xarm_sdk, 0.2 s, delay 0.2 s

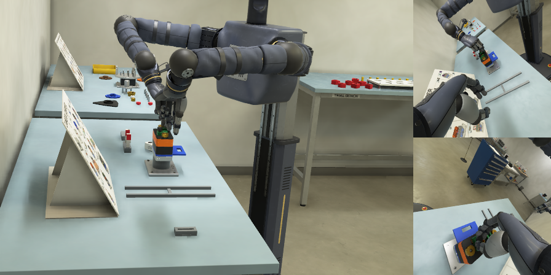R 398 -22 1009, 0 -1 -100, -17 99 0, 8, tips 15 35 124, 24 58 125, 7 58 126, -9 40 57, -21 41 52. L 581 290 1088, 0 0 -100, 34 94 0, 26, tips 14 -26 124, 24 -67 125, 6 -67 125, -10 -40 66, -22 -39 60. Base. Camera 1465 1550 1490, -60 -76 -27, -79 60 8
right.set_servo_cartesian([397.9, -21.6, 1009.3, -179.7, -0.2, -170.3])
right.set_gripper_position(74)
right.move_thumb(15.2, 34.9, 124.2)
right.move_index(24.4, 58.1, 125.3)
right.move_middle(6.8, 58.4, 125.8)
right.move_ring(-9.5, 40.5, 57.2)
right.move_little(-21.4, 40.6, 51.9)
left.set_servo_cartesian([581.1, 290.5, 1088.4, -179.9, 0.2, 160.0])
left.set_gripper_position(231)
left.move_thumb(14.4, -26.2, 124.0)
left.move_index(23.7, -67.4, 125.2)
left.move_middle(6.1, -67.3, 125.0)
left.move_ring(-10.1, -40.0, 65.8)
left.move_little(-21.6, -38.7, 59.8)
base.move(0.0, 0.0, 0.0)

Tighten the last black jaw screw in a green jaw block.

right.set_servo_cartesian([397.1, -21.9, 1009.3, -179.9, 0.1, -198.2])
right.set_gripper_position(0)
right.move_thumb(16.6, 48.7, 119.4)
right.move_index(22.7, 50.6, 122.6)
right.move_middle(6.2, 49.6, 121.9)
right.move_ring(-10.5, 41.5, 56.2)
right.move_little(-21.4, 41.6, 50.9)
left.set_servo_cartesian([581.6, 290.8, 1087.7, -180.0, 0.2, 159.9])
left.set_gripper_position(233)
left.move_thumb(14.3, -26.0, 123.9)
left.move_index(23.7, -67.3, 125.2)
left.move_middle(6.0, -66.8, 125.2)
left.move_ring(-10.2, -39.9, 65.8)
left.move_little(-21.4, -38.7, 59.8)
base.move(0.1, 0.1, 0.0)
